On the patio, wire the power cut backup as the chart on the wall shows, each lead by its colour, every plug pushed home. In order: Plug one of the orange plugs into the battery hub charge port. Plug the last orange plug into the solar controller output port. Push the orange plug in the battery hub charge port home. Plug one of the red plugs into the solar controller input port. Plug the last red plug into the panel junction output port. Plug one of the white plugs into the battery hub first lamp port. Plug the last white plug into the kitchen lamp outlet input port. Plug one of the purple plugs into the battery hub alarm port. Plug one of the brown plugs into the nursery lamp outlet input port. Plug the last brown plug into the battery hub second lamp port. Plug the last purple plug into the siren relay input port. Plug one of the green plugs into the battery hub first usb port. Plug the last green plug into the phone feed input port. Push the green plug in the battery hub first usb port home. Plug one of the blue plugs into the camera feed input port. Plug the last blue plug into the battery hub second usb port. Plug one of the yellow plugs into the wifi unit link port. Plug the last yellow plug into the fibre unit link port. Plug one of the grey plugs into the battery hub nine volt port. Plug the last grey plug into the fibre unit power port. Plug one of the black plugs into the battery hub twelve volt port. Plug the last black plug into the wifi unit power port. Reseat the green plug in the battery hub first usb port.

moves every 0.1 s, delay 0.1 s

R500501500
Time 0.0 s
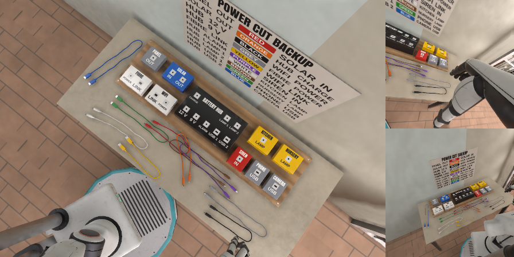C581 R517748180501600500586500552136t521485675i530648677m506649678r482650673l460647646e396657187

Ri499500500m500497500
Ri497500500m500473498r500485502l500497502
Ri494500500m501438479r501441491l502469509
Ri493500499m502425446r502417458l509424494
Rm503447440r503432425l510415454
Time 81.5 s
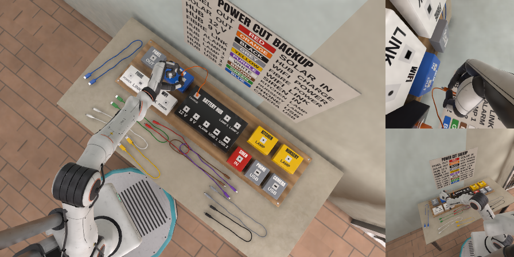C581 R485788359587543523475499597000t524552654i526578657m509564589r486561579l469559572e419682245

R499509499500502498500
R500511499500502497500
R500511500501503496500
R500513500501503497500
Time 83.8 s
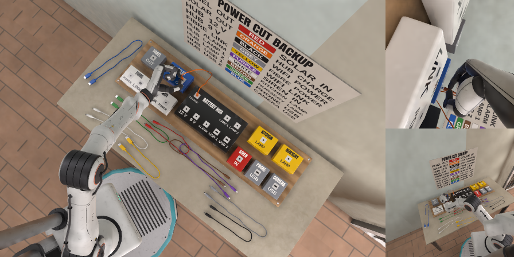C581 R485799359593534516484499599000t524552654i526578657m509564589r486561579l469559572e418692254

hold
R500503499
hold
R500503500
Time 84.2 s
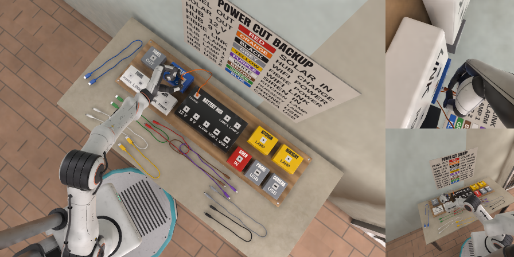C581 R485799359593534516484499599000t524552654i526578657m509564589r486561579l469559572e418692255

hold
R500500499
hold
hold
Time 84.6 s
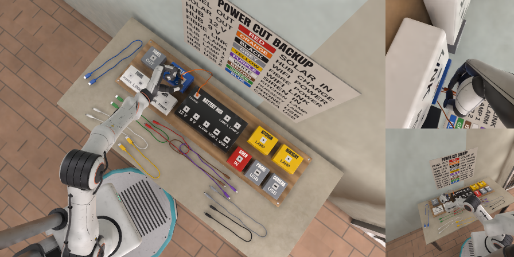C581 R485799359593534516484499599000t524552654i526578657m509564589r486561579l469559572e418692255

Rt500509496i501494498
hold
hold
hold
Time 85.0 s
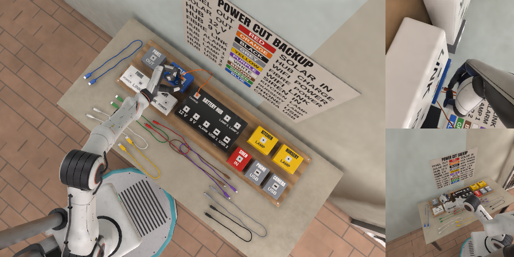C581 R485799359593534516484499599000t524553654i526579657m509564589r486561579l469559572e418692255

hold
R500501499t501509495i502491495m500500501
R500502499t502514492i503486492r499500501l500500501
R500504499t502516491i503485491r499500500
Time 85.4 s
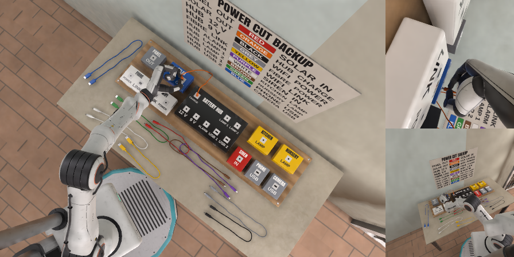C581 R485799360593534516484499599000t524553654i526579657m509564589r486561580l469559572e418692255

R500505499t502517491i503484491
R500505499m500500499l501500499
hold
hold
